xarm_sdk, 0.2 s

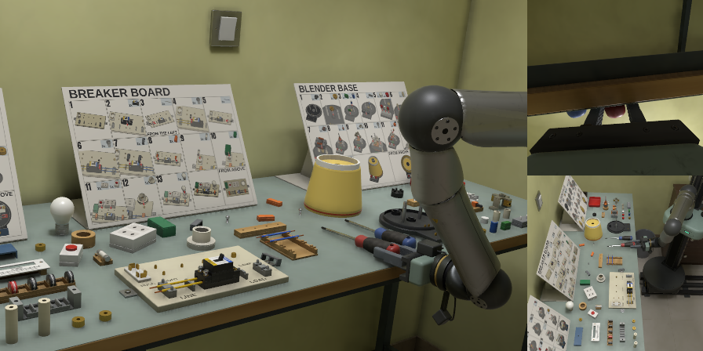R 405 -156 15, 72 -69 -5, 69 72 0, 37. Camera 601 1122 500, 5 -96 -27, -99 -7 9
arm.set_servo_cartesian([404.9, -156.3, 14.8, -179.2, 87.1, 136.9])
arm.set_gripper_position(289)

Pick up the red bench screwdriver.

arm.set_servo_cartesian([408.9, -160.8, 13.7, -178.9, 87.1, 137.2])
